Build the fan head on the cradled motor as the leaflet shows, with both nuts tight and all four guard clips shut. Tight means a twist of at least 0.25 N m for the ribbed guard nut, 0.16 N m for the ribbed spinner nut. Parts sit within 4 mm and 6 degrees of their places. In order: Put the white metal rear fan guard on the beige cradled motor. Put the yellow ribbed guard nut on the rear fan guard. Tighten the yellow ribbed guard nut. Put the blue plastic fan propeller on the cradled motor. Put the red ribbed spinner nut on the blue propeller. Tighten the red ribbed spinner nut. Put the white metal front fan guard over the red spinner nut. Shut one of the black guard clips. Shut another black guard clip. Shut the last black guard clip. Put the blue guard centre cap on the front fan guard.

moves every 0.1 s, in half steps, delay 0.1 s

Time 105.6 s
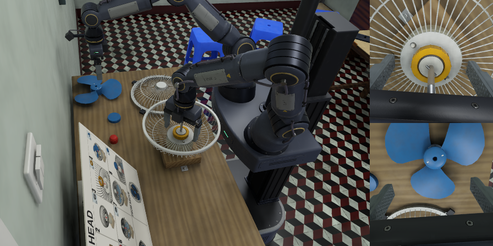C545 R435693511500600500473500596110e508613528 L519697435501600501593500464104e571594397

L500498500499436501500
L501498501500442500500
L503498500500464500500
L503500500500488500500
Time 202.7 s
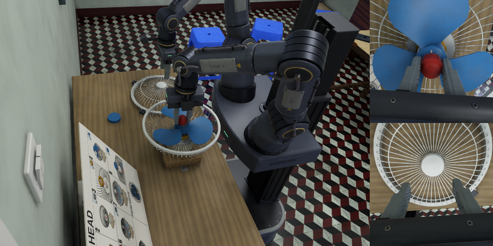C545 R501693515500600500473500596059e555586546 L518684435501600500600499507029e577592396

L503500500500584500500
L501500501500582500500
L501500501500584500500
L501498501500582500500
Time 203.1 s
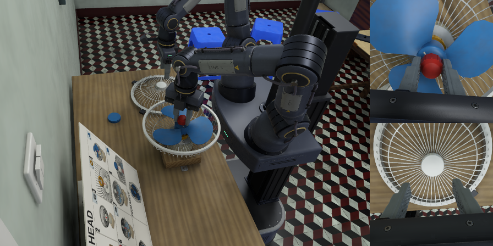C545 R501693515500600500473500596059e555586546 L518684435501600499582499442029e576593393

L501498499500582500500
L501498499500584500500
L501498499500582500500
L501498501500582500500
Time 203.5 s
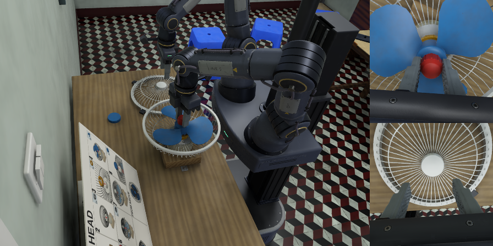C545 R501693515500600500473500596059e555586546 L518684435501600499542499409029e575595390

L501498501500582500500
L501498501501584499500
L503498500501580499500
L503498500500572500500
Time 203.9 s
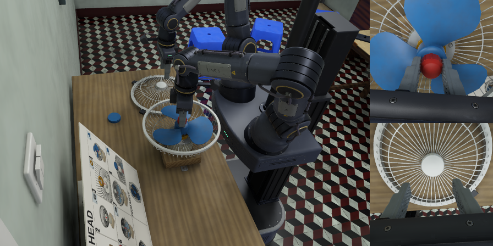C545 R501693515500600500473500596059e555586546 L519684435501600499478499403029e574598387

L503498500500568500500
L503500500500566500500
L503498500500544500500
L501498499500520500500
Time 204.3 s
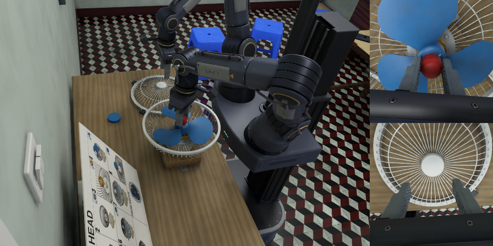C545 R501693515500600500473500596059e555586546 L519684435500600499439499421029e572601384

hold
hold
L503498500500500500516
hold
hold
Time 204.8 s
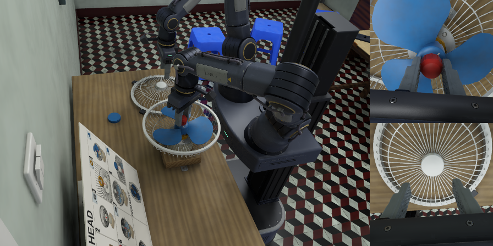C545 R501693515500600500473500596059e555586546 L519684435500600499437499422029e571602382

hold
hold
hold
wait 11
L501500501500492500500
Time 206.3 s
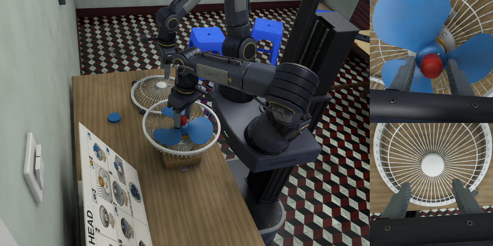C545 R501693515500600500473500596059e555586546 L519684435500600499437499422045e571602382

L501500501500470500500
L500498500500448500500
L501498499500438500500
L503498500500436500500
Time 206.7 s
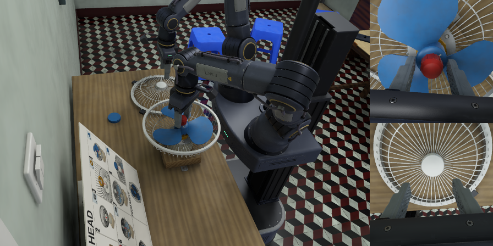C545 R501693515500600500473500596059e555586546 L519684435501600499464499407045e572600384

L504500501499436501500
L503498500499436501500
L503498500500436500500
L500498500500436500500
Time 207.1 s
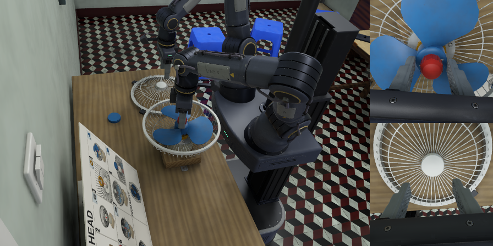C545 R501693515500600500473500596059e555586546 L519684435501600499510499401045e574598387

L501500501500436500500
L503500500500436500500
L503498500500436500500
L503498500500436500500
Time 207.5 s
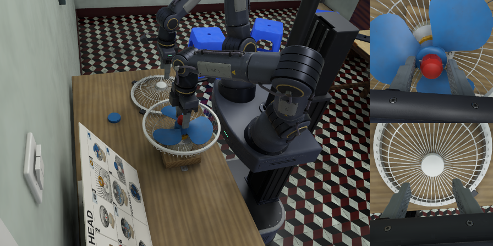C545 R501693515500600500473500596059e555586546 L519684435501600500554499416045e575596390

L503498500500436500500
L503500500500436500500
L503500500500436500500
L501498501500436500500
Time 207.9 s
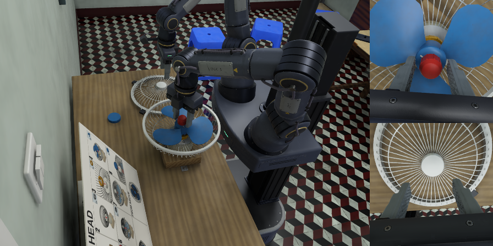C545 R501693515500600500473500596059e555586546 L519684435501600500586499449045e576594393

L501498501500438500500
L501498501499436501500
L503500500500434500500
L503498500500438500500
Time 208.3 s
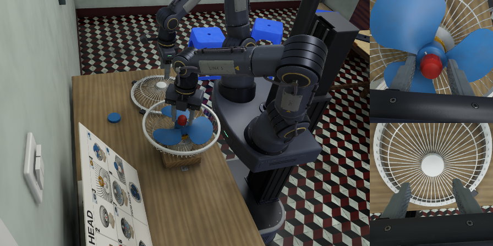C545 R501693515500600500473500596059e555586546 L519684435501600501600499494045e577592395

L500498500500438500500
L500498500500436500500
L500500500500436500500
L503500500500436500500
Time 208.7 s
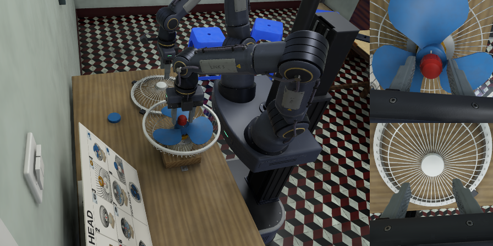C545 R501693515500600500473500596059e555586546 L518684435501600501592499538045e578591397

L503498500500436500500
L503498500500436500500
L501498501500444500500
L501500501500466500500
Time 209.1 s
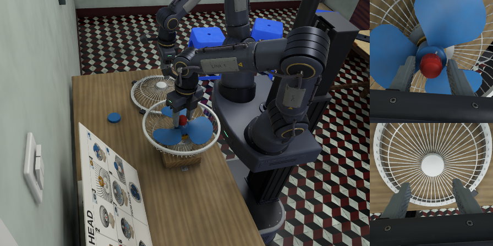C545 R501693515500600500473500596059e555586546 L518684435500600501570499572045e579590399

hold
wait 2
L501498499
hold
hold
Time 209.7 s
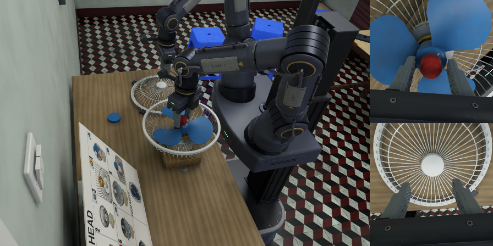C545 R501693515500600500473500596059e555586546 L518684435500600501563499578045e579590399

L503500500500500500496
hold
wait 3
L501498501500500500496
hold
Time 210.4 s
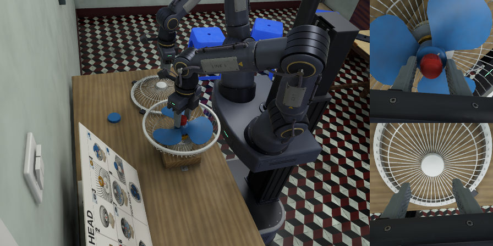C545 R501693515500600500473500596059e555586546 L518684435500600501563499578037e579590399

L503498500500500500496
hold
L501500499500500500496
hold
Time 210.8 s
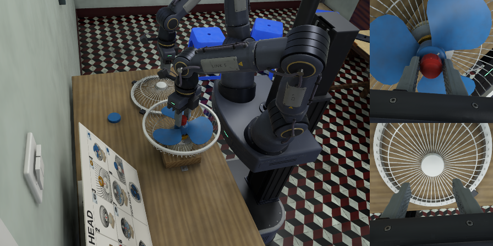C545 R501693515500600500473500596059e555586546 L518684435501600501563499578030e579590399

L501500501500500500496
hold
hold
hold
L503498500500500500506
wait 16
L503498500500510500500
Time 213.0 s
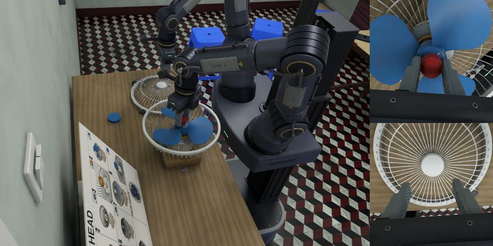C545 R501693515500600500473500596059e555586546 L518684435501600501563499578029e579590399

L501498501500540500500
L501498501500568500500
L501498501500580500500
L501498501500582500500
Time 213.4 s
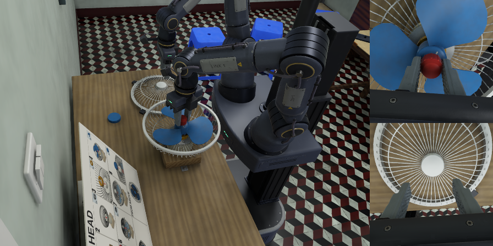C545 R501693515500600500473500596059e555586546 L518684435501600501588499547029e578591398

L501498501501584501500
L503498500501582501500
L503498500500582500500
L503498500500584500500
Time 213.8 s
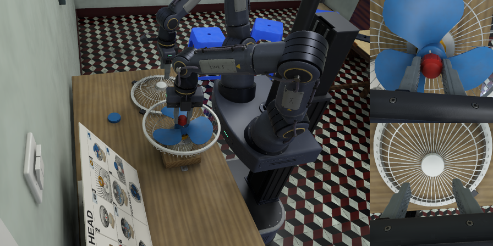C545 R501693515500600500473500596059e555586546 L518684435501600501600499496029e577592395

L503498500500582500500
L503498500500584500500
L503498500500582500500
L503498500500582500500
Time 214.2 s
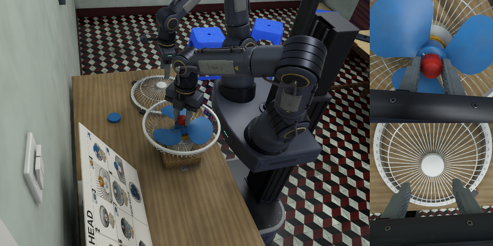C545 R501693515500600500473500596059e555586546 L518684435501600500575499434029e576594393

L503498500500582500500
L503498500500582500500
L503498500500582500500
L503498500500584500500
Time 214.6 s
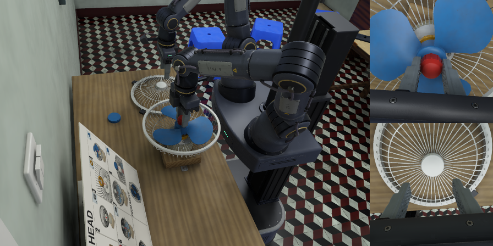C545 R501693515500600500473500596059e555586546 L518684435501600499533499405029e575596390

L503498500500582500500
L503498500500578500500
L501498501500574500500
L501498501500568500500
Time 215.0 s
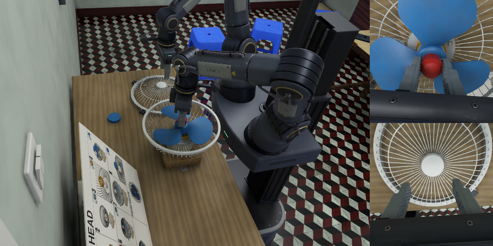C545 R501693515500600500473500596059e555586546 L519684435500600499475499403029e574598387

L503500500501566499500
L503500500500554500500
L501498499500528500500
hold
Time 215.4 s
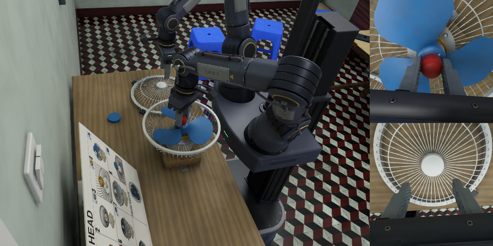C545 R501693515500600500473500596059e555586546 L519684435500600499437499423029e572602382

hold
hold
L503498500500500500516
hold
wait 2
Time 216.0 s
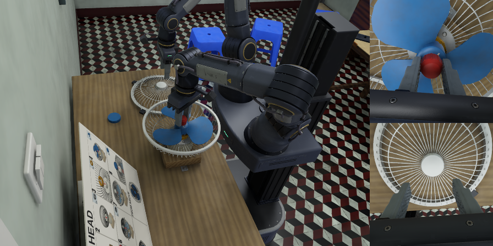C545 R501693515500600500473500596059e555586546 L519684435500600499436499423029e571603381

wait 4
L501500501
hold
hold
hold
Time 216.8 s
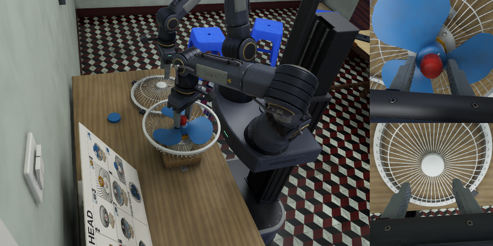C545 R501693515500600500473500596059e555586546 L519684435500600499436499423045e571603382

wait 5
L501498499500488500500
L501498499500464500500
L503498500500444500500
L501500501500436500500
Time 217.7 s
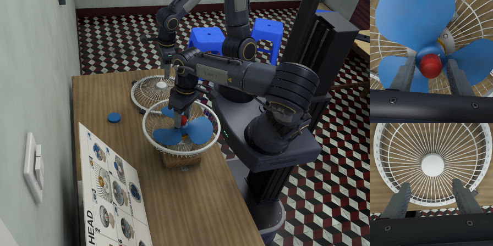C545 R501693515500600500473500596059e555586546 L519684435500600499455499411045e572601383

L501500501499436501500
L501498501500436500500
L503498500500436500500
L503498500500436500500
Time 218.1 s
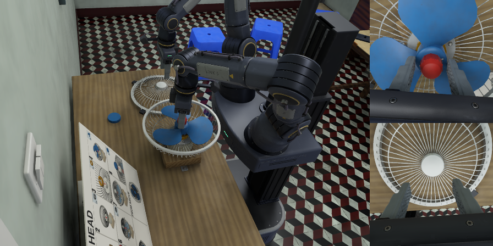C545 R501693515500600500473500596059e555586546 L519684435501600499506499400045e573599386

L503500500500436500500
L503498500500436500500
L503498500499436501500
L501498501499436501500
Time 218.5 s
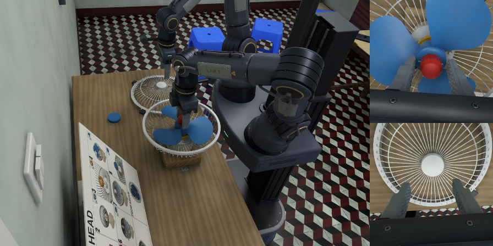C545 R501693515500600500473500596059e555586546 L519684435501600499550499413045e575596389

L501500501500436500500
L500498500500434500500
L503498500500436500500
L503498500500438500500
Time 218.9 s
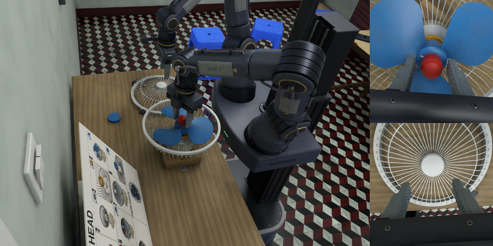C545 R501693515500600500473500596059e555586546 L518684435501600500584499446045e576594392

L503500500500436500500
L501500499500436500500
L503498500500436500500
L501498501500436500500
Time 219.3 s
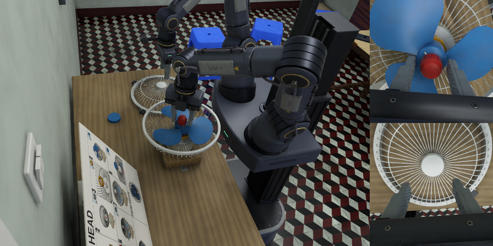C545 R501693515500600500473500596059e555586546 L518684435501600500599499488045e577593394

L501498501500436500500
L501500501500436500500
L501500501500436500500
L503500500500438500500
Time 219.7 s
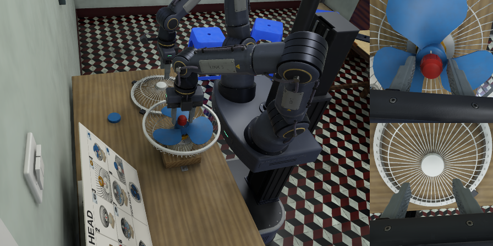C545 R501693515500600500473500596059e555586546 L518684435501600501596499529045e578591396

L503498500500436500500
L503498500500434500500
L501498501500436500500
L501498501500448500500
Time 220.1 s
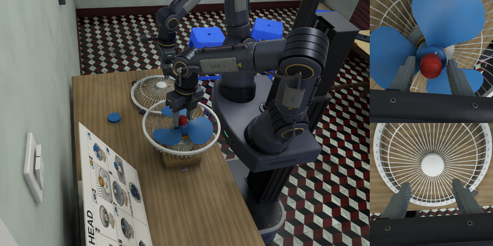C545 R501693515500600500473500596059e555586546 L518684435501600501572499569045e579590399

L501498499500474500500
L501500499500492500500
L501500499
hold
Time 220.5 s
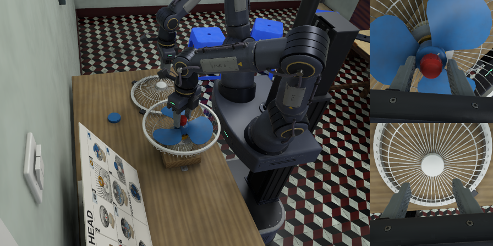C545 R501693515500600500473500596059e555586546 L518684435501600501564498577045e579590399

hold
hold
hold
L503498500500500500496
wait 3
L501500501500500500496
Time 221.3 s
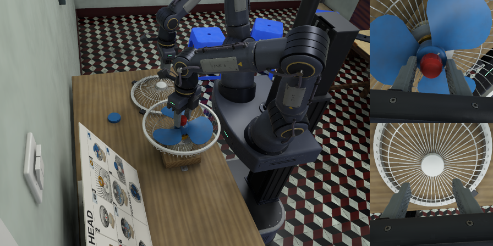C545 R501693515500600500473500596059e555586546 L518684435501600501564498577037e579590399

hold
L503500500499500501496
L501498499
L501498499500500500496
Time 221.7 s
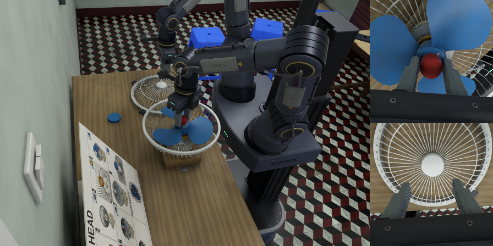C545 R501693515500600500473500596059e555586546 L518684435500600501564499577030e579590399

hold
L503500500500500500496
hold
hold
hold
L503498500500500500506
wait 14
L501500501500514500500
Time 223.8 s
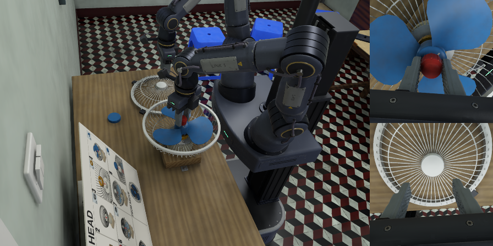C545 R501693515500600500473500596059e555586546 L518684435501600501564499577029e579590399

L501500501500544500500
L501500501500570500500
L503498500500580500500
L503498500500580500500
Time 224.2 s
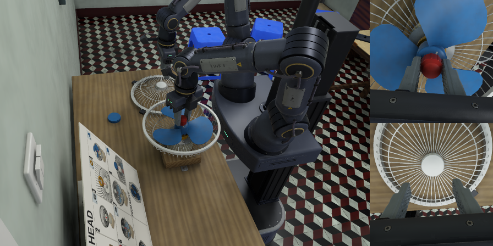C545 R501693515500600500473500596059e555586546 L518684435501600500586499551029e578591397

L503498500500578500500
L503498500501578499500
L503498500501580499500
L503498500500580500500
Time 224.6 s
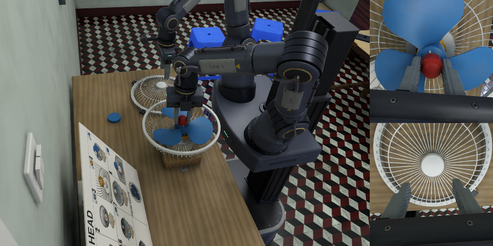C545 R501693515500600500473500596059e555586546 L518684435501600500599499489029e577592395

L503498500500578500500
L503498500500580500500
L503498500500578500500
L503498500500580500500
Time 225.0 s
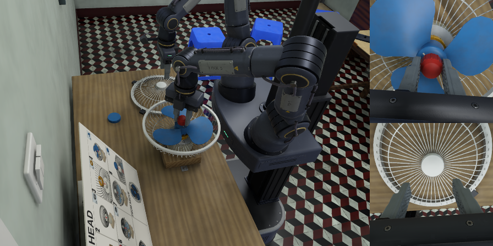C545 R501693515500600500473500596059e555586546 L518684435501600499582499443029e576594393

L501498501500580500500
L501498501500578500500
L501498501500578500500
L503498500500580500500
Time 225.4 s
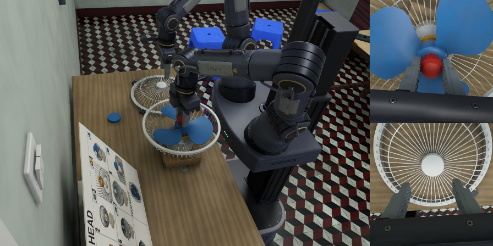C545 R501693515500600500473500596059e555586546 L518684435501600499538499408029e575596390

L503498500500580500500
L503498500500578500500
L503498500501580499500
L503498500500578500500
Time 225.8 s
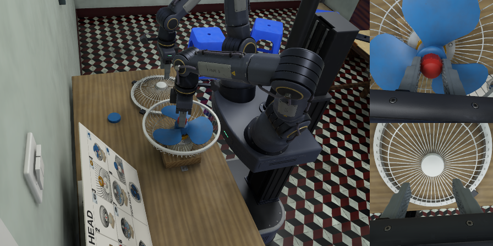C545 R501693515500600500473500596059e555586546 L519684435500600499482499402029e574598387

L503498500500564500500
L503498500500534500500
hold
hold
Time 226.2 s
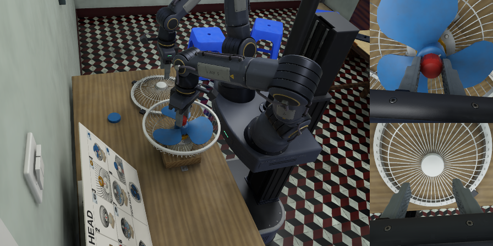C545 R501693515500600500473500596059e555586546 L519684435499600499447499415029e573599385

L503498500500500500516e504490513
hold
hold
hold
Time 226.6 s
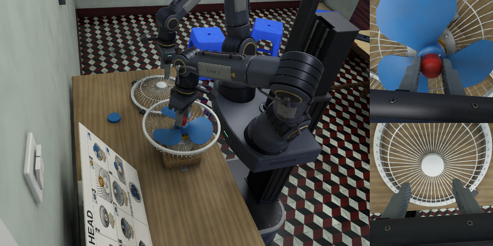C545 R501693515500600500473500596059e555586546 L519684435500600499447499415045e574598387

L500500500
hold
hold
hold
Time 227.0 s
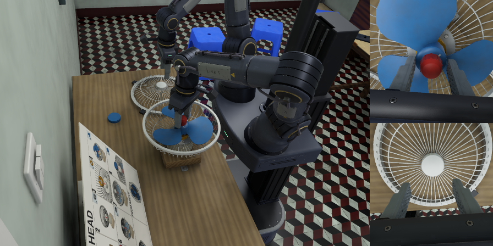C545 R501693515500600500473500596059e555586546 L519684435500600499447499415045e574598387

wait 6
L503498500500500500496
hold
hold
L501498501500500500496
L500498500500500500496
L501500499500500500496
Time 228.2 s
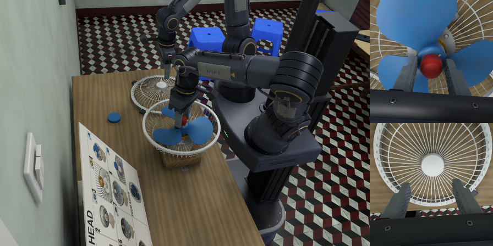C545 R501693515500600500473500596059e555586546 L519684435500600499447499415037e574598387

L503500500500500500496
L503498500500500500496
L501498501500500500496
L501498501500500500496
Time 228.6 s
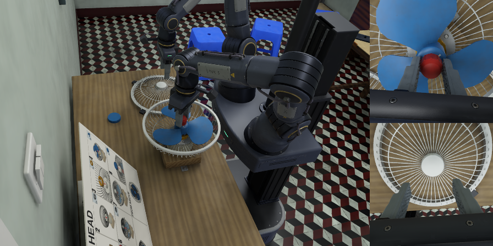C545 R501693515500600500473500596059e555586546 L519684435500600499447499415030e574598387

hold
L500500500500500500496
hold
hold
L503498500
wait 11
L503498500500500500516
hold
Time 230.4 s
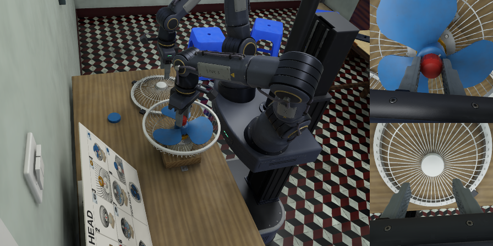C545 R501693515500600500473500596059e555586546 L519684435500600499447499415029e574598387

hold
hold
hold
hold
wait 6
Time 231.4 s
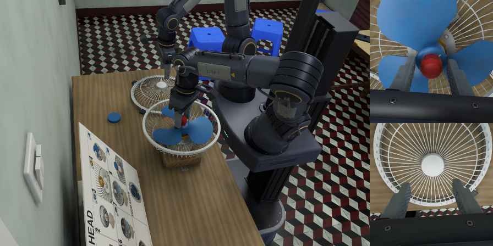C545 R501693515500600500473500596059e555586546 L519684435500600499447499415045e574598387

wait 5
L501500501500488500500
L501500501500464500500
L500498500500444500500
L501498499499436501500
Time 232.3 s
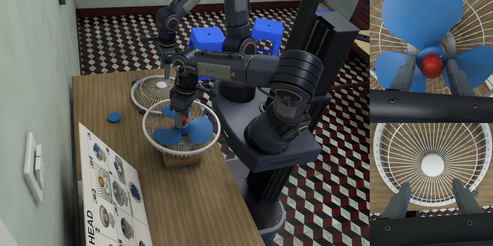C545 R501693515500600500473500596059e555586546 L519684435501600499473499404045e574597388

L503498500500436503500
L504500501500436503500
L501500501500436500500
L500498500500436500500
